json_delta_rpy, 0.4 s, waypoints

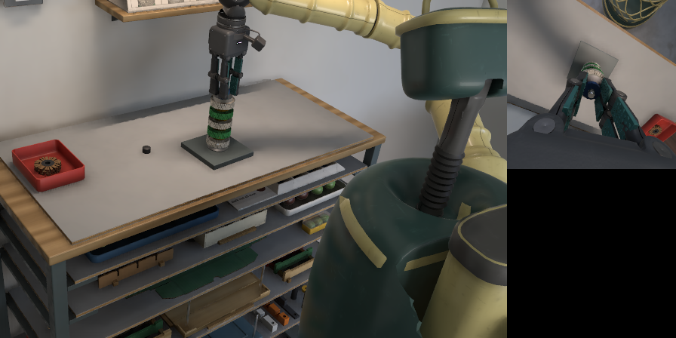R 670 64 185, 0 0 -100, -41 91 0, 25. Camera -475 658 756, 73 -45 -52, -46 -88 12

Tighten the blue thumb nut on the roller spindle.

{"arm": {"position": {"x": -0.7, "y": 0.3, "z": -2.2}, "rotation": {"roll": 0.0, "pitch": 0.0, "yaw": -39.6}, "grip": 0.00}}
